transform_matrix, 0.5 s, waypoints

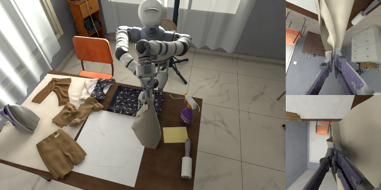R 656 72 178, 97 -12 -22, 11 99 -4, 2. L 661 132 393, 76 31 -57, -44 89 -12, 3. Camera 1167 271 1064, -59 -19 -78, -27 96 -3
right matrix: -0.220 0.112 0.969 0.656 -0.015 0.993 -0.118 0.072 -0.975 -0.041 -0.217 0.178; gripper: 0.002
left matrix: -0.473 -0.443 0.762 0.661 -0.341 0.889 0.305 0.132 -0.812 -0.115 -0.572 0.393; gripper: 0.003

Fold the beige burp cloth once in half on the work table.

right matrix: -0.258 0.023 0.966 0.652 -0.172 0.983 -0.069 0.051 -0.951 -0.184 -0.250 0.193; gripper: 0.000
left matrix: -0.613 -0.234 0.755 0.655 0.000 0.955 0.295 0.142 -0.790 0.181 -0.585 0.393; gripper: 0.000
